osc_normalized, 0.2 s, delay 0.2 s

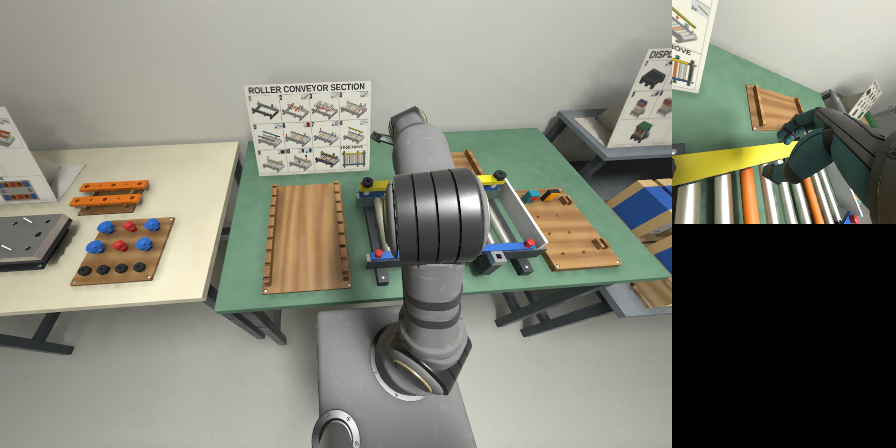R 515 -91 984, -1 0 -100, 68 -74 -1, 40, tips 12 13 104, 20 65 105, 5 65 105. Base. Camera 11 154 1466, 57 -4 -82, -7 -100 0

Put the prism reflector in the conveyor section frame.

[-0.010, -0.109, -0.022, 0.002, 0.009, 0.321, 0.01, 0.000, 0.000, 0.000, 0.000, 0.000, 0.000, 0.000, 0.000, 0.000, 0.000, 0.000, 0.000]
